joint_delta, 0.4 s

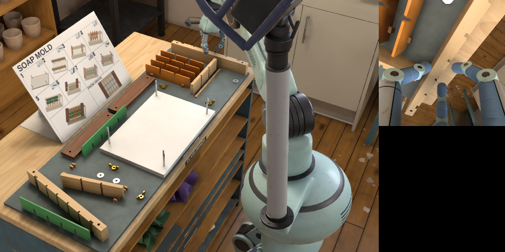R joints 46 54 52 6 68 42, 456 -479 79, 0 0 -100, 1 -100 0, 40, tips 0 -29 147, 24 14 147, -24 14 147. Torso joints 280. Base. Camera -285 1069 1168, 35 -66 -66, -88 -48 1

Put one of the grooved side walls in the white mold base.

R500505502503493498504t500499500i502501500m498501500
